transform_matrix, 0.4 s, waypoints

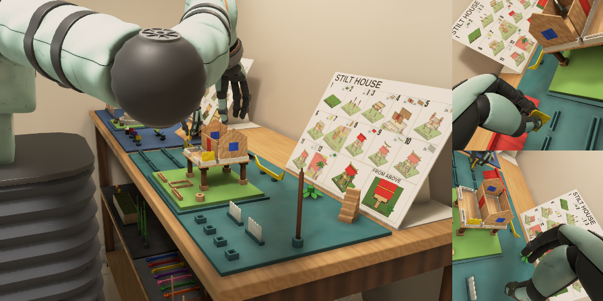R 410 -191 228, 1 1 -100, 80 60 1, 40, tips 13 13 104, 18 66 105, 3 65 106. L 463 193 104, 5 -3 -100, -86 51 -6, 0, tips 13 -33 104, 18 -44 106, 4 -44 106. Base. Camera 77 -902 388, 40 87 -28, 91 -41 0
right matrix: -0.604 0.797 0.007 0.410 0.797 0.604 0.006 -0.191 0.001 0.010 -1.000 0.228; gripper: 0.040; thumb: 0.013 0.013 0.104; index: 0.018 0.066 0.105; middle: 0.003 0.065 0.106
left matrix: -0.516 -0.855 0.051 0.463 -0.857 0.514 -0.034 0.193 0.003 -0.061 -0.998 0.104; gripper: 0.000; thumb: 0.013 -0.033 0.104; index: 0.018 -0.044 0.106; middle: 0.004 -0.044 0.106
base: 0.000 0.000 0.000

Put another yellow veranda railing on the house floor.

right thumb: 0.013 0.012 0.104; index: 0.018 0.065 0.105
left matrix: -0.828 -0.560 0.028 0.433 -0.561 0.826 -0.060 0.161 0.010 -0.066 -0.998 0.125; thumb: 0.014 -0.041 0.101; index: 0.017 -0.038 0.103; middle: 0.004 -0.042 0.104
